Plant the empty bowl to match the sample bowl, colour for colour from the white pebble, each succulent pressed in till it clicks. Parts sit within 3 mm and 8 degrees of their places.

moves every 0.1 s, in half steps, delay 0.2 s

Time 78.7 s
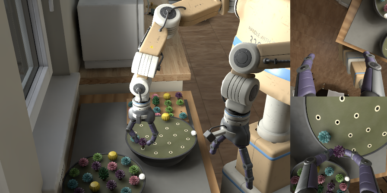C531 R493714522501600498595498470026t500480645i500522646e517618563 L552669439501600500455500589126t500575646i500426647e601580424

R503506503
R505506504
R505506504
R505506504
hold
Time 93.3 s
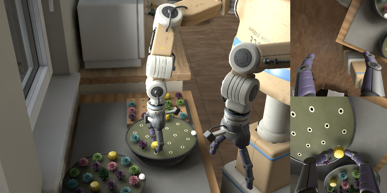C531 R505712516498600498531499405027t500479645i500522646e518616561 L552669439501600500455500589126t500575646i500426647e601580424

hold
R501502504
R501506504
R503510505
R503512505
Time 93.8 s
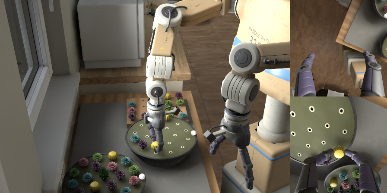C531 R505714516499600498531499405027t500479645i500523646e518616561 L552669439501600500455500589126t500575646i500426647e601580424

R503510505
R503508505
R503506505
R501504504
R503506505
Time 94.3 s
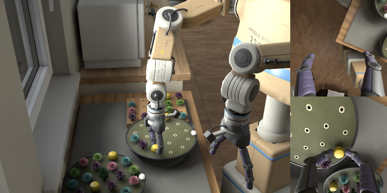C531 R506716516498600498531499405027t500479645i500523646e518618561 L553669439501600500455500589126t500575646i500426647e601580424

R502506507
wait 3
R502502507
R502500507
R503496505
R503494505
